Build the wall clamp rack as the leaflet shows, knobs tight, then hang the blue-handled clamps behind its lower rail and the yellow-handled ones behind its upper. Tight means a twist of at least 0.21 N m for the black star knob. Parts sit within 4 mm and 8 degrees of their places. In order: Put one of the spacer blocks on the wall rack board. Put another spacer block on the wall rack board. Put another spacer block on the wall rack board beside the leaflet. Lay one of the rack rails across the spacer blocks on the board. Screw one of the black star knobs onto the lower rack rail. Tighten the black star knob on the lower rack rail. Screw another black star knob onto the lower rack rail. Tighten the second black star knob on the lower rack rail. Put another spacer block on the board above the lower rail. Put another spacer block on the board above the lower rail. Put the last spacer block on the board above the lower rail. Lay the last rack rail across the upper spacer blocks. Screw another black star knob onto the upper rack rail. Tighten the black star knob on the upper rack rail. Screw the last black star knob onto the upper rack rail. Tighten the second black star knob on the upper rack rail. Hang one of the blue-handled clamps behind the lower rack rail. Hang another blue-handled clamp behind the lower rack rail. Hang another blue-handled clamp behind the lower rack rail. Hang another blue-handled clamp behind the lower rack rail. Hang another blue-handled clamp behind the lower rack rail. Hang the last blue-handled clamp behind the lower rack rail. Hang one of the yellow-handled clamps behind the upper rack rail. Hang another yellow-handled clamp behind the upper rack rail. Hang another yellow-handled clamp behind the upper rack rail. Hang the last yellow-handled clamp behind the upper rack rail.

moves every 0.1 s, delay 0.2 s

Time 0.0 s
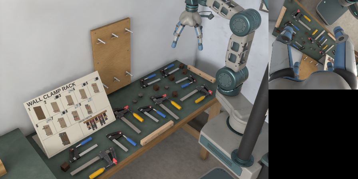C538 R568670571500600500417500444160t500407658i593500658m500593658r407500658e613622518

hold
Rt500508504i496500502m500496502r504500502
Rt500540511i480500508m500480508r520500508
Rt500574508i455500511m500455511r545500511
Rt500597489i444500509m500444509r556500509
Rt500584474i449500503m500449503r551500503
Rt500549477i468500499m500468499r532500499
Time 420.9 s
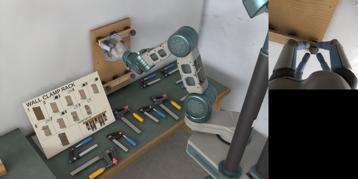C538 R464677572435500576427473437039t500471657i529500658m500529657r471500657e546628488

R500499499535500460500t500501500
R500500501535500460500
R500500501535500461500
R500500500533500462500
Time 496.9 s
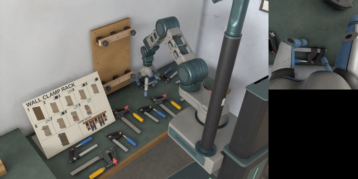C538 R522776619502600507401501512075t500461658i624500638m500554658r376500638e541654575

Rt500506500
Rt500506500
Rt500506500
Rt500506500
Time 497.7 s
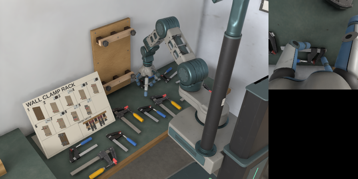C538 R522776619502600507401501512060t500476658i624500638m500554658r376500638e541654575

Rt500506500
Rt500507496i498500502m500488498r502500502
Rt500513492i494500505m500473495r506500506
Rt500519487i493500506m500461488
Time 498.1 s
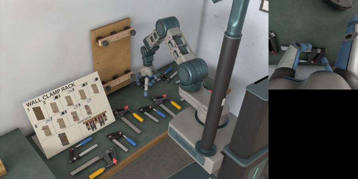C538 R522776619502600507401501512055t500482658i624500638m500556658r376500638e541654575

Ri493500506m500463489r507500506
Rt500519489i493500505m500463489r507500506
Ri493500505r508500506
Ri493500505
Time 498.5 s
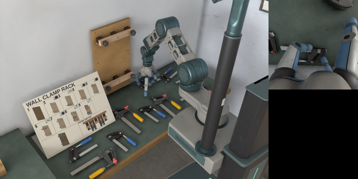C538 R522776619502600507401501511050t500483656i617500644m500552657r383500644e541654575

Ri493500505r504500503
Ri493500505r504500503
Rt500518490i493500504
Ri496500502r501500501
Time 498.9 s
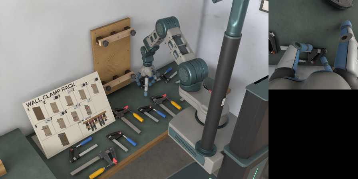C538 R522776619501600507401501511050t500483656i609500650m500552657r389500649e541654575

hold
Ri497500502
Rt500517492i512500492r495500497
hold
Ri512500492
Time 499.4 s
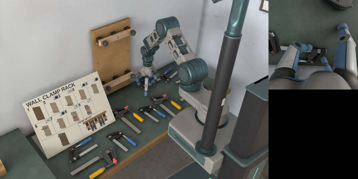C538 R522776619502600507401501512050t500483656i605500652m500552657r391500650e542654575

Rt500519490i511500492m500465489r496500497
Ri508500493r496500497
Rr496500496
Rr496500496
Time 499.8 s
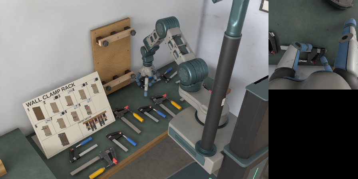C538 R522776619502600507401501511050t500482657i621500641m500551657r385500646e541654575

hold
hold
hold
R500498500
